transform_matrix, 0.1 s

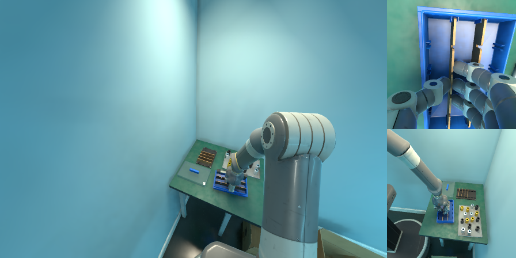R 515 96 842, 11 1 -99, 99 5 12, 0, tips 0 -13 175, 30 10 178, 0 10 178, -30 10 178. Base. Camera 22 184 1637, 75 25 -61, 32 -95 0
matrix: -0.050 0.992 0.115 0.515 0.999 0.049 0.007 0.096 0.001 0.115 -0.993 0.842; gripper: 0.000; thumb: 0.000 -0.013 0.175; index: 0.030 0.010 0.178; middle: 0.000 0.010 0.178; ring: -0.030 0.010 0.178
base: 0.000 0.000 0.000

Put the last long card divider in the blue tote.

matrix: -0.050 0.992 0.114 0.515 0.999 0.049 0.007 0.096 0.001 0.114 -0.993 0.842; gripper: 0.003; thumb: 0.000 -0.014 0.175; index: 0.030 0.012 0.178; middle: 0.000 0.012 0.178; ring: -0.030 0.012 0.178
